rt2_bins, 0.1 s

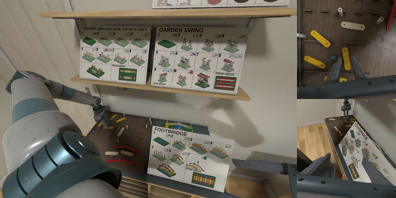R 393 -60 344, -1 71 -71, 100 1 0, 113. L 328 713 38, 9 -11 -99, -76 -65 0, 33. Base. Head 42 36. Camera 119 61 747, 60 54 -59, 67 -74 0

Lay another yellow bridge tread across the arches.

0 128 128 128 128 128 128 31 128 129 125 128 128 128 189 128 128 128 128 128
